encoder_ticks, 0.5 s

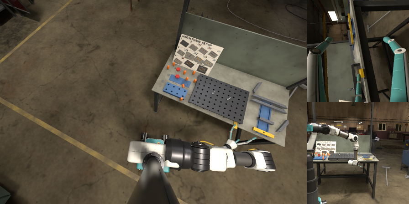R joints 11 78 -105 80 -35 -84 37, 237 -782 834, 61 -78 -17, 36 46 -81, 175, tips 0 -96 200, 84 48 199, -80 52 200. Torso joints 464. Base. Camera 29 -6 1963, 36 4 -93, 11 -99 -1
2173,2938,850,2962,1645,1087,2465,175,0,-96,200,84,48,199,-80,52,200,464,0,0,2048

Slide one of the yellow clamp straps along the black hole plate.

2180,2940,855,2960,1644,1097,2454,174,0,-96,200,83,48,199,-84,49,199,464,0,0,2048
